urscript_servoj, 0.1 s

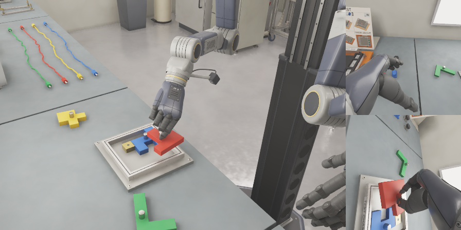R joints -18 2 -10 98 3 -56 -37, 452 -16 100, 33 -19 -93, 55 84 3, 3, tips 15 34 124, 16 58 126, 6 45 63, -10 42 56, -22 42 51. L joints 35 25 28 99 38 -108 -13, 409 409 246, 16 -57 -81, -94 -34 5, 96, tips 15 12 123, 21 -106 124, 4 -106 125, -13 -107 122, -28 -104 102. Torso joints 754. Base. Camera 828 600 644, -46 -69 -56, -84 55 1
servoj([-0.3060, 0.0350, -0.1713, 1.7092, 0.0567, -0.9833, -0.6484]) # right
rq_move(247) # right
set_thumb([0.015, 0.034, 0.124]) # right
set_index([0.016, 0.058, 0.126]) # right
set_middle([0.006, 0.045, 0.063]) # right
set_ring([-0.010, 0.042, 0.056]) # right
set_little([-0.022, 0.042, 0.051]) # right
servoj([0.6164, 0.4277, 0.4942, 1.7251, 0.6605, -1.8914, -0.2208]) # left
rq_move(0) # left
set_thumb([0.015, 0.012, 0.123]) # left
set_index([0.021, -0.106, 0.124]) # left
set_middle([0.004, -0.106, 0.125]) # left
set_ring([-0.013, -0.107, 0.122]) # left
set_little([-0.028, -0.104, 0.102]) # left
set_torso([0.754])
set_base([0.000, 0.000, 0.0000])

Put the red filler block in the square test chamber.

servoj([-0.3125, 0.0252, -0.1723, 1.6985, -0.0531, -0.9690, -0.4823]) # right
rq_move(255) # right
set_thumb([0.016, 0.045, 0.121]) # right
set_index([0.018, 0.046, 0.121]) # right
set_ring([-0.011, 0.042, 0.056]) # right
set_base([0.000, 0.000, 0.0001])
